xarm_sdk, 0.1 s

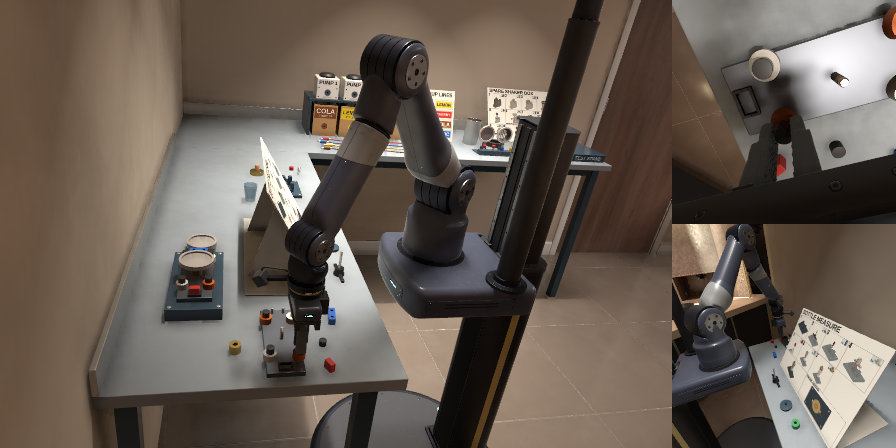R 405 229 45, 0 0 -100, 0 -100 0, 15. Base. Camera 554 989 676, -22 -88 -43, -98 19 11
arm.set_servo_cartesian([405.1, 229.0, 45.3, 180.0, -0.1, 0.3])
arm.set_gripper_position(117)
base.move(0.0, 0.0, 0.0)

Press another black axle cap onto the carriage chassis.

arm.set_servo_cartesian([405.1, 229.1, 42.4, 179.9, 0.0, 0.2])
arm.set_gripper_position(0)
base.move(0.1, -0.1, 0.0)
